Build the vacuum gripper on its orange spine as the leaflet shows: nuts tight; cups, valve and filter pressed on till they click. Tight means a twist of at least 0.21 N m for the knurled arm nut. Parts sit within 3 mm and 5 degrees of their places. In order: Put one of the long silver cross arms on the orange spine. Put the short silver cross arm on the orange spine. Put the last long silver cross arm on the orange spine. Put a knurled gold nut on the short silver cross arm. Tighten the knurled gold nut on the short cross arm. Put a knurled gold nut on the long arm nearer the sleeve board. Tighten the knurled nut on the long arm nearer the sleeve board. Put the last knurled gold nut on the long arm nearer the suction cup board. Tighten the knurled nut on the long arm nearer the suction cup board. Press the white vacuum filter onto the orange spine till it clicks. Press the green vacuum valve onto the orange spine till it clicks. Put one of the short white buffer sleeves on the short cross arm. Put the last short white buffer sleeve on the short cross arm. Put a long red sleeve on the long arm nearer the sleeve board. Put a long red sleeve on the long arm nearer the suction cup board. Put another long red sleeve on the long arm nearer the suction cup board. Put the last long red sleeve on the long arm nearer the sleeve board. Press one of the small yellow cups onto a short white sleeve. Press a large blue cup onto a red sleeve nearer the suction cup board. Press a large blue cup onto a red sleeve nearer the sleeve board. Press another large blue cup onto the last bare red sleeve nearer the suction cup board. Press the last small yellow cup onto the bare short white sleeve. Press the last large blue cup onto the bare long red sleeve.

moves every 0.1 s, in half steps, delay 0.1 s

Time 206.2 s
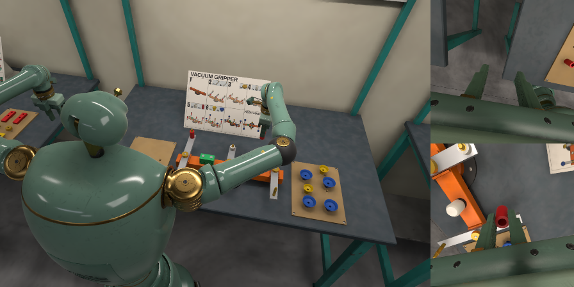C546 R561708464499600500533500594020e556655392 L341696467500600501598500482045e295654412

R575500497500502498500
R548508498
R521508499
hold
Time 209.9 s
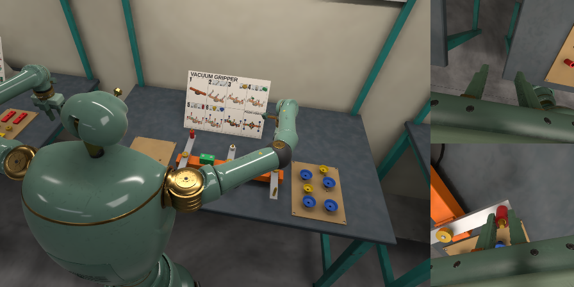C546 R577727463501600499535500594020e555664395 L341696467500600501598500482045e295654412

hold
R498502500500500500517
hold
hold
hold
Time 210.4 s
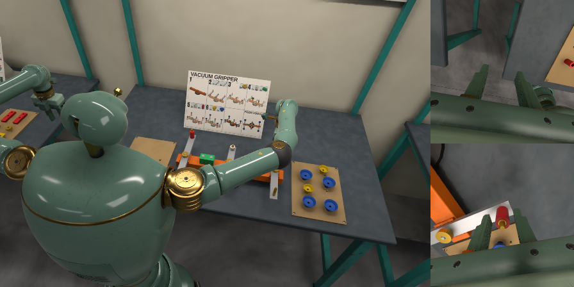C546 R577727463501600499535500594037e555664395 L341696467500600501598500482045e295654412

R500498498
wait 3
R498468500
R492438498
R472430497500496500500
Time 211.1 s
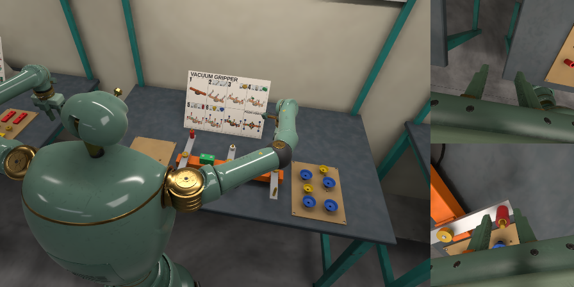C546 R577725463501600499535500594037e555663394 L341696467500600501598500482045e295654412

R445438496500494500500
R419466496500492502500e507478481
R401492493500492502500
R392506493500490500500
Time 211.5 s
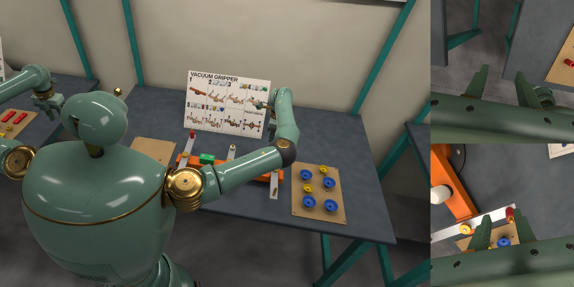C546 R566712463501600500531500595037e557657391 L341696467500600501598500482045e295653412

R390512492498490501500
R390512492498490501500
R388512492500490502500
R388512492500490502500
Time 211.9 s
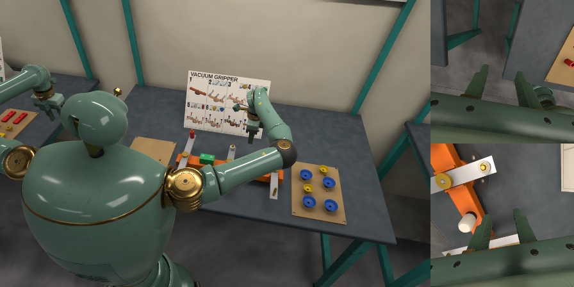C546 R543714461501600499525500597037e557657390 L341696467500600501598500482045e295653412

R390514494500490502500
R388514494500490502500
R390512494500490502500
R390512492500490502500
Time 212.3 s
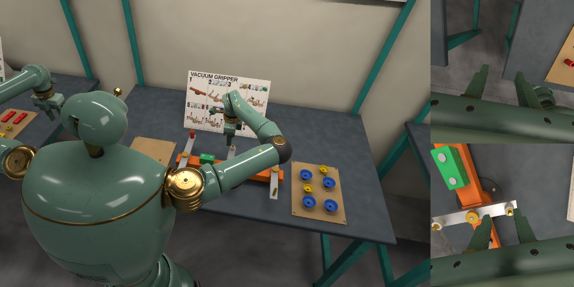C546 R519717460501600500518500598037e554659397 L341696467500600501598500482045e295653412

R390512492500490502500e466502551
R388512492500490502500
R390510492500490502500
R390512492501490502500
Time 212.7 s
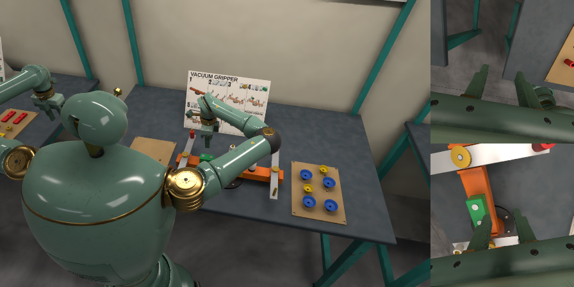C546 R496720459501600499510501599037e547660408 L341696467500600501598500482045e295653412

R392510493501490502500
R394510493500490500500
R394512495500492500500
R392512493500492502500
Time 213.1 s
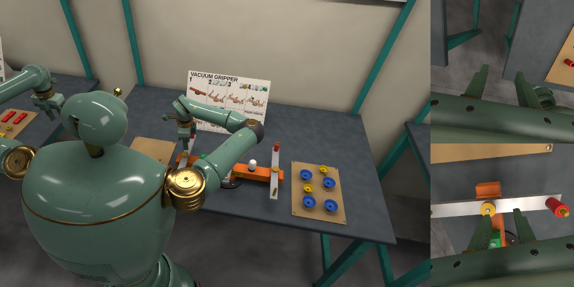C546 R472722457501600500503500600037e534662421 L341696467500600501598500482045e295653412

R390510492500490502500
R394510493501490502500
R390512492502490500500
R390510492502490500500
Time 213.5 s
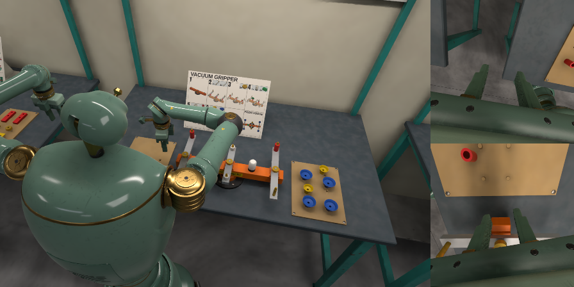C546 R448725456500600499496501600037e516665431 L341696467500600501598500482045e295653412

R392510493500490502500
R392512493500490502500
R394514493501490502500
R404526496502492500500
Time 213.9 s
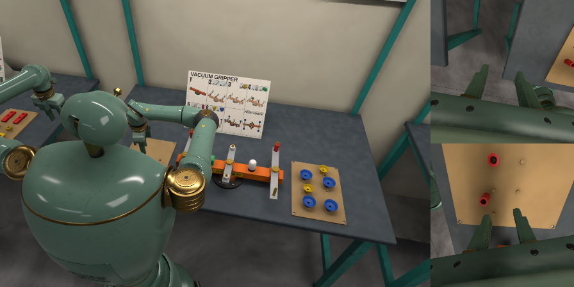C546 R425727454500600499489501599037e495667437 L341696467500600501598500482045e295653412

R419540496502494500500
R449544497501496502500
R478538498
R496524501
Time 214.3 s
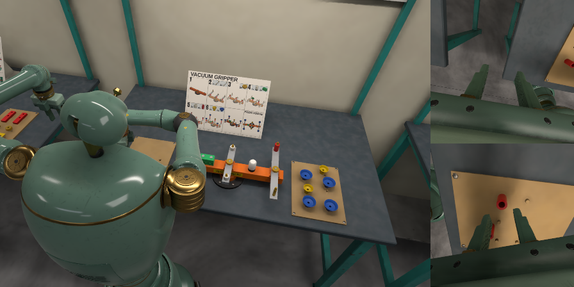C546 R407736453500600499484501599037e477673436 L341696467500600501598500482045e295653412

hold
hold
hold
R502524499
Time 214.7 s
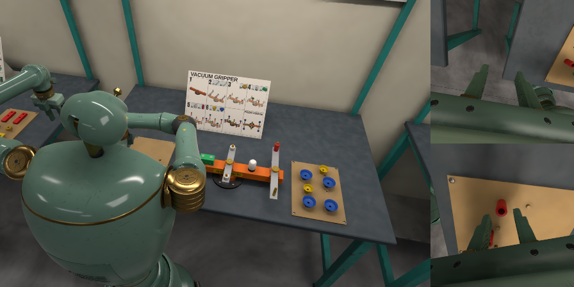C546 R406738454499600500484500599037e477674436 L341696467500600501598500482045e295653412

R501546496500498498500
R501544496
R500530498
R500516500
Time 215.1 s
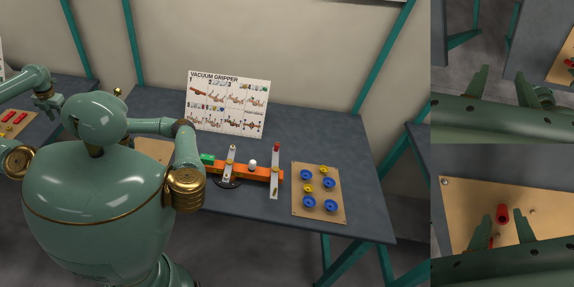C546 R407746453500600500483500598037e476678435 L341696467500600501598500482045e295654412

hold
hold
hold
R502498499500500500474
hold
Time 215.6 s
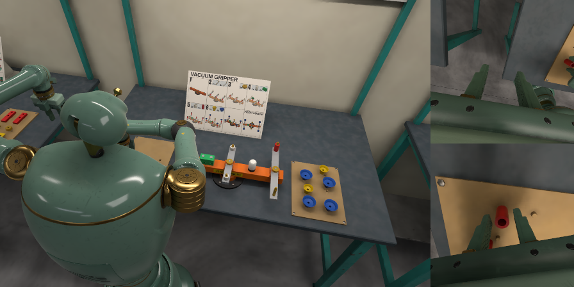C546 R407747453500600500483500598037e476680435 L341696467500600501598500482045e295654412

hold
hold
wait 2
R507472498500502500500
R518444494
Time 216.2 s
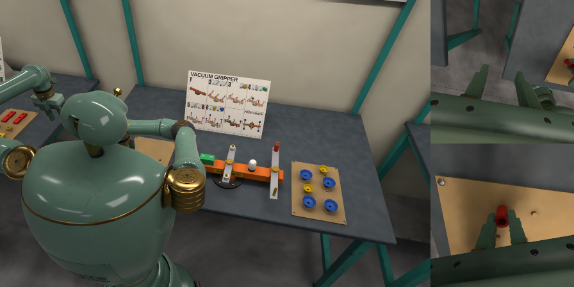C546 R407747453500600500483500599020e476680435 L341696467500600501598500482045e295654412

R544436489500504500500
R571440481500508500500
R587450477498510500500
R595460475498510500500
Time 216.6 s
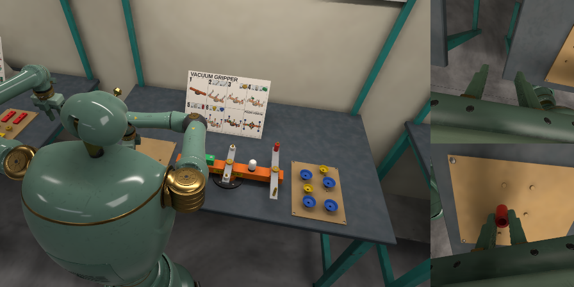C546 R418733450500600501487499599020e487672437 L341696467500600501598500482045e295654412

R596466473498510500500
R596466473498510500500
R598466474499510498500
R598468474499512498500
